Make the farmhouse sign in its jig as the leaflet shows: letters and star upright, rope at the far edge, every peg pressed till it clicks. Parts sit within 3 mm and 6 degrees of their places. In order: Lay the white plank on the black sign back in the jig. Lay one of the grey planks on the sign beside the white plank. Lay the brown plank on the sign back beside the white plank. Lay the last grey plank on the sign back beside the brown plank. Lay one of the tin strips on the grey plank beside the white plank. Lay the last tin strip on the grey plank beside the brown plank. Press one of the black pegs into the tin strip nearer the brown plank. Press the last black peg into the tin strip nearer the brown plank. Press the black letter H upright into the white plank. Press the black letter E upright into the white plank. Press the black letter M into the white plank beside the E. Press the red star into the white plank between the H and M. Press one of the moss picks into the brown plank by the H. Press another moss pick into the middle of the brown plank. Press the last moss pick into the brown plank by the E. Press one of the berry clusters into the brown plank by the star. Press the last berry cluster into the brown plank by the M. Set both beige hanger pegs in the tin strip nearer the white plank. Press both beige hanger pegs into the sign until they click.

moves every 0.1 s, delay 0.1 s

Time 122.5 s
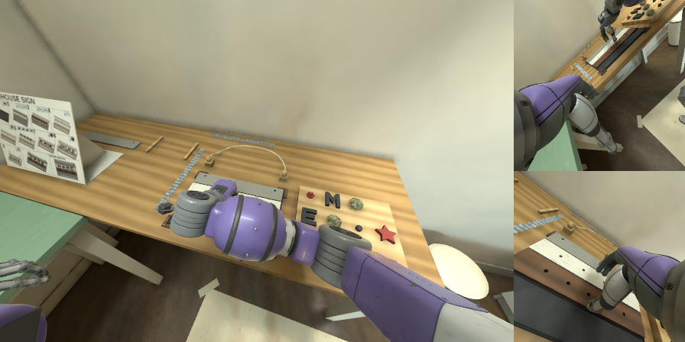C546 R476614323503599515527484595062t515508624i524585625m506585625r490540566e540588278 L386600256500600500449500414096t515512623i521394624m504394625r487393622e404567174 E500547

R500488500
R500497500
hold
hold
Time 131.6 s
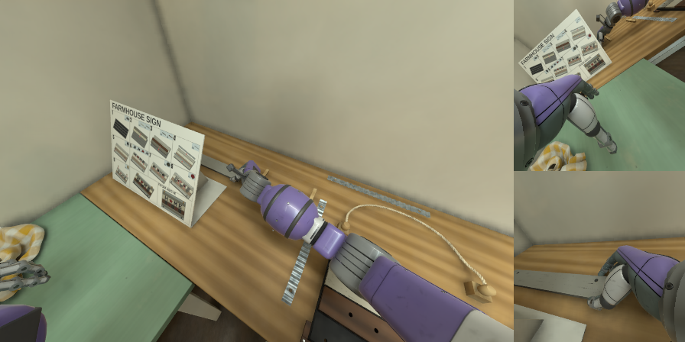C546 R483628366440571536552500586030t515514624i515575625m506544572r490540563e552592273 L386599256500600500449500414096t515512623i521394624m504394625r487393622e404567174 E500547

R515499518m500500497r500500497
R516499519t504536490m500500497r500500497
R517499521m500500497r500500497
R521500526
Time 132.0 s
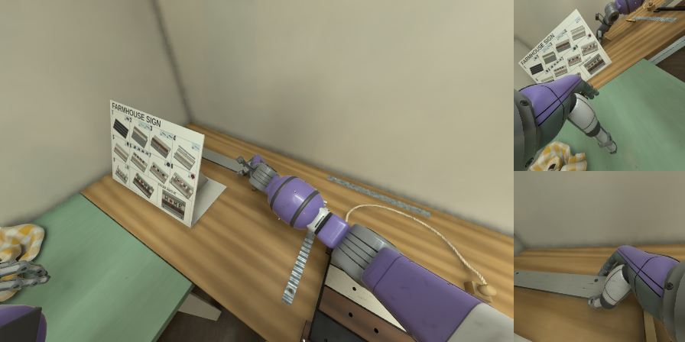C546 R490628374440571536551500586030t515515624i516575625m506544568r490540560e553589277 L386599256500600500449500414096t515512623i521394624m504394625r487393622e404567174 E500547

R527500531m500500497r500501497e505482517
R534500531e509481517
R540500525m500500497e514484512
R545500510500500500500m500501498r500501499
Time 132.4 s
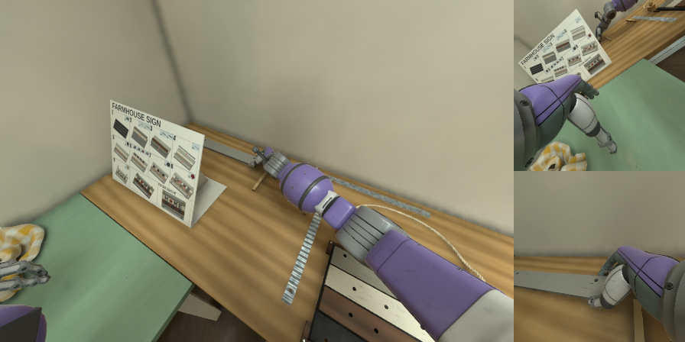C546 R504628386440571536551500586030t515515624i516575625m506544564r490541557e557582283 L386599256500600500449500414096t515512623i521394624m504394625r487393622e404567174 E500547

R549499494
R549500481
R546500475t504535491r500501499
R544500474500499500500e547501475
